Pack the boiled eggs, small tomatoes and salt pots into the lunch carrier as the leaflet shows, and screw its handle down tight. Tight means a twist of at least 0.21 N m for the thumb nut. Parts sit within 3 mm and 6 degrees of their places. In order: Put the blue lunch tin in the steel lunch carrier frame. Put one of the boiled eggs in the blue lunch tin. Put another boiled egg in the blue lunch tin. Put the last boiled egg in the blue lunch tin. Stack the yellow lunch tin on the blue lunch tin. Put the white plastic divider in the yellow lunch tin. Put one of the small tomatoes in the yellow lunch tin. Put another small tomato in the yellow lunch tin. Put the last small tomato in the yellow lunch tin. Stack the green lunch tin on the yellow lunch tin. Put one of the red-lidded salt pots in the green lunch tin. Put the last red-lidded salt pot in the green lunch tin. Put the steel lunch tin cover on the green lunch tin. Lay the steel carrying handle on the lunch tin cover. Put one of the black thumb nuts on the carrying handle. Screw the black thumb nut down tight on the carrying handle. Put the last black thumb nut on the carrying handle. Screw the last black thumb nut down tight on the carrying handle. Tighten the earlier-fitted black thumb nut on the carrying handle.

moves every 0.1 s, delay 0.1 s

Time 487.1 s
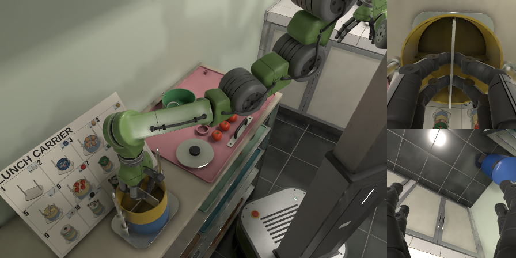C547 R674670544499600500400499505126t518426647i518574647m482574647r482426647e662625471 L459684358501600502445502417000t518507646i518494646m482494646r482507646e526623392

L499495501
L499494501
L500495501
L500496501
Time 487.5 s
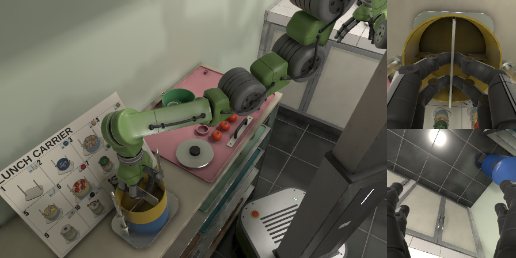C547 R674669544499600500400499505126t518426647i518574647m482574647r482426647e662625471 L458683358501600502445502417000t518507646i518494646m482494646r482507646e526623392

hold
hold
L500500501
L500503500500500501500
L500505500
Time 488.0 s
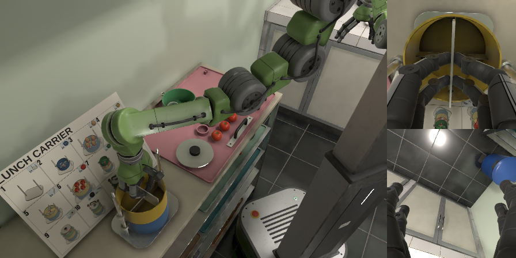C547 R674669544499600500400499505126t518426647i518574647m482574647r482426647e662625471 L459683358501600502445502417000t518507646i518494646m482494646r482507646e526623392

L500506501
hold
L500503501
hold
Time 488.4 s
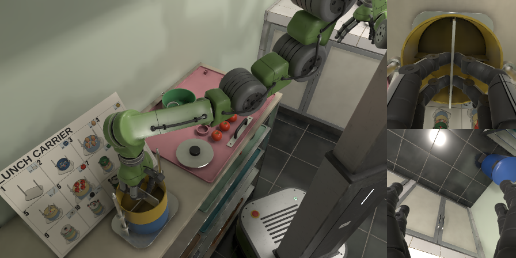C547 R674670544499600500400499505126t518426647i518574647m482574647r482426647e662625471 L459684358500600501445501417000t518507646i518494646m482494646r482507646e527623392

hold
L500500501
L500497501
L500495501
L500493501
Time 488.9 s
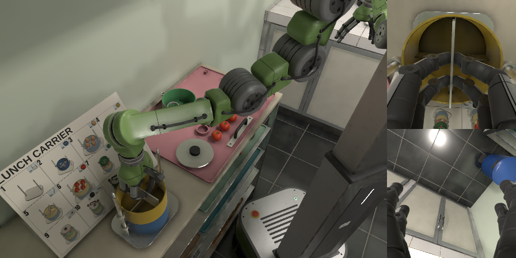C547 R674669544499600500400499505126t518426647i518574647m482574647r482426647e662625471 L459684358501600501445502417000t518507646i518494646m482494646r482507646e527623392

Li500522489m500524486
hold
hold
hold
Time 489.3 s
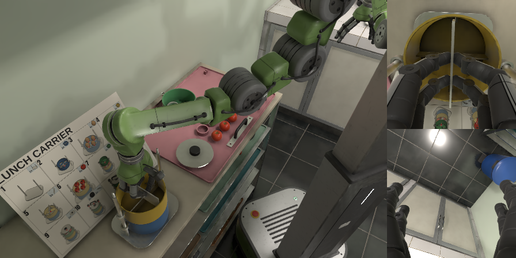C547 R674669544499600500400499505126t518426647i518574647m482574647r482426647e662625471 L459683358501600501445501417000t518507645i518494647m482494646r482507646e527623392

L500499500
L501500499
L501501499
L501501500
hold
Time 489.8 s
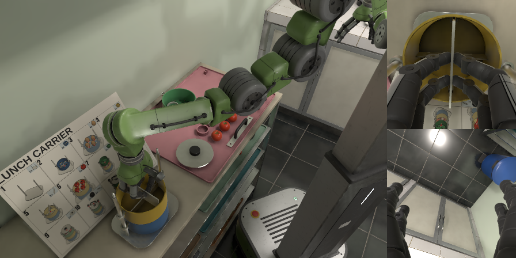C547 R674669544499600500400499505126t518426647i518574647m482574647r482426647e662625471 L459683358501600502445502417000t518507646i518494647m482494646r482507646e527623392

L501500500
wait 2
L501498499
L502497499499500501500
L502498499
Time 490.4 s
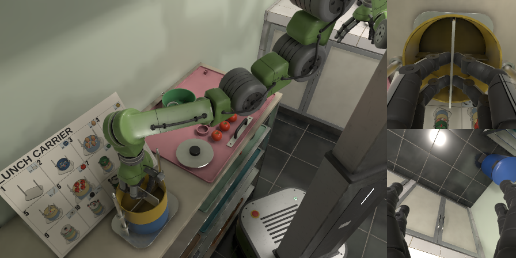C547 R674670544499600500400499505126t518426647i518574647m482574647r482426647e662625471 L459683358500600502445501417000t518507646i518494647m482494646r482507646e527623392

L502501500
hold
hold
hold
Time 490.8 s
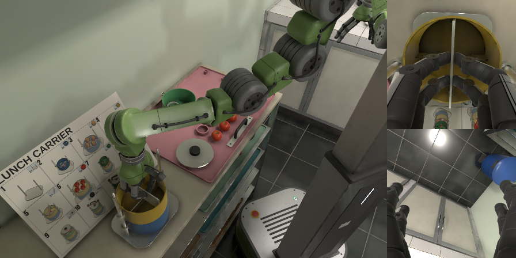C547 R674670544499600500400499505126t518426647i518574647m482574647r482426647e662625471 L459683358500600501445500417000t518507646i518494647m482494646r482507646e528624393

L501501499
L501502499
L501503499
L501503500
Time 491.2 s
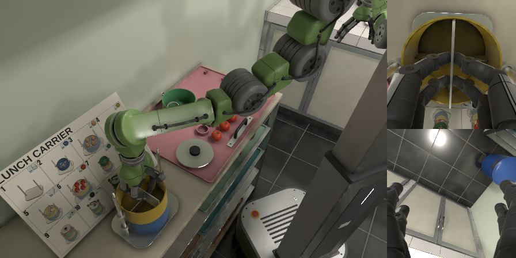C547 R674670544499600500400499505126t518426647i518574647m482574647r482426647e662625471 L459684358500600501445500417000t518507646i518494647m482494646r482507646e528624393

L501503500i501523488
L501502500
L501501499
hold
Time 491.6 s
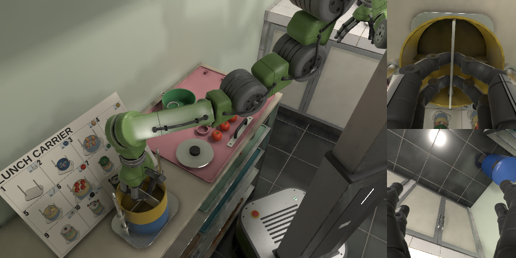C547 R674670544499600500400499505126t518426647i518574647m482574647r482426647e662625471 L459685358500600501445500417000t518507646i518494647m482494646r482507646e528624393

hold
hold
L501503500
L501506500
L501507500
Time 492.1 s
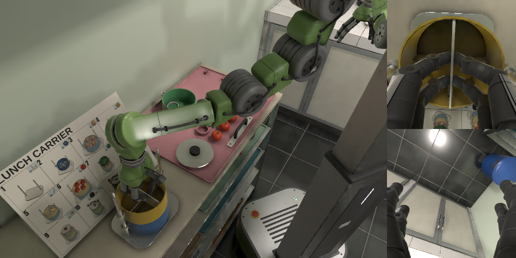C547 R674670544499600500400499505126t518426647i518574647m482574647r482426647e662625471 L459686358500600501445500417000t518507646i518494647m482494646r482507646e528625393

L501506500
L501505499
L501504499
hold
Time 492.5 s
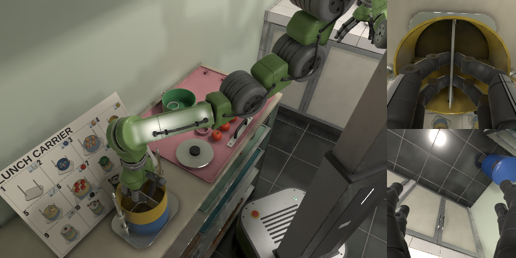C547 R674670544499600500400499505126t518426647i518574647m482574647r482426647e662625471 L459689358500600501445500417000t518507646i518494647m482494646r482507646e528625393

L501501500
hold
hold
Lt500489494i500518491m500519490r500483491
Lt500496498i500506497m500507497r500494497
